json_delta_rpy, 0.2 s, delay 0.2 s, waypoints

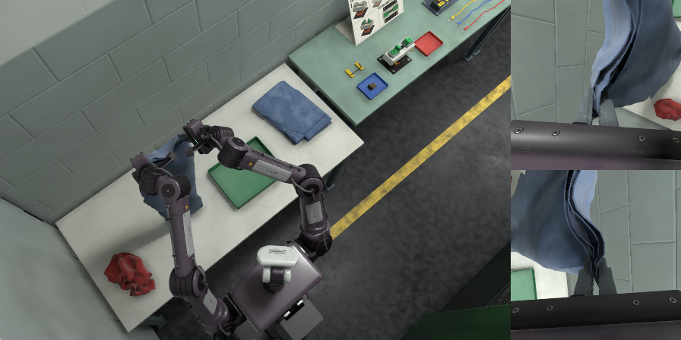R 612 -53 885, 68 31 -66, 69 1 72, 7. L 616 109 887, 67 -8 -74, -74 0 -67, 7. Base. Camera -26 169 2206, 27 -24 -93, -63 -77 1

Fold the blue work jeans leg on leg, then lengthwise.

{"right": {"position": {"x": -0.1, "y": -0.3, "z": 0.9}, "rotation": {"roll": 0.1, "pitch": 0.7, "yaw": 0.3}, "grip": 0.05}, "left": {"position": {"x": 0.2, "y": 0.3, "z": 0.7}, "rotation": {"roll": -0.1, "pitch": -0.3, "yaw": -0.5}, "grip": 0.05}, "base": {"forward": 0.5, "left": 0.4, "turn_left": 0.0}}
